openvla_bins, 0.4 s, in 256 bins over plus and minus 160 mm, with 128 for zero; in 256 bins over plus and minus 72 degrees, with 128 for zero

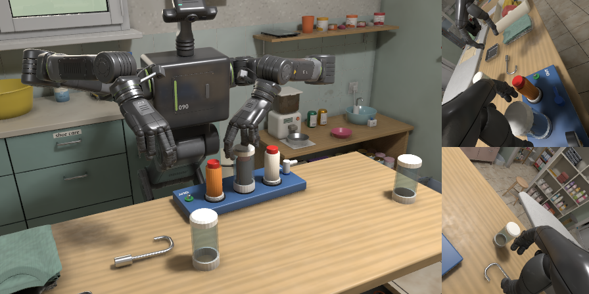R -141 27 911, 4 92 39, 70 26 -67, 50, tips 15 14 124, 24 79 126, 6 80 125, -10 40 66, -21 39 59. L 59 5 1080, 4 92 39, 74 -29 61, 80, tips 15 1 124, 24 -95 126, 6 -94 126, -10 -40 66, -21 -39 59. Camera 576, -3 -92 -39

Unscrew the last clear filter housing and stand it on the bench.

128 128 128 128 128 128 132 128 128 128 128 128 128 128 128 128 128 128 128 128 128 128 128 128 128 130 194 156 214 128 128 128 128 128 128 128 128 128 128 128 128 128 128 128
